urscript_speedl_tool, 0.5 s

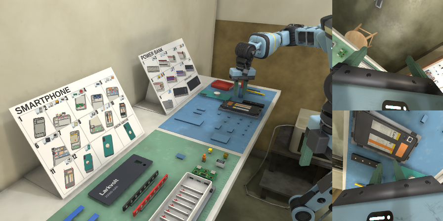R 359 525 1192, 0 100 0, -100 0 -9, 30. L 317 377 416, 0 100 0, 8 0 -100, 110. Base. Camera 1418, 0 46 89, 100 0 0

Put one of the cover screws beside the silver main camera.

speedl(in_tool([-0.048, -0.009, -0.010, 0.00, 0.00, 0.65]), a=5) # right
rq_move(186) # right
speedl(in_tool([0.000, 0.000, 0.000, 0.00, 0.00, 0.00]), a=5) # left
rq_move(0) # left
set_base([0.000, 0.000, 0.000])
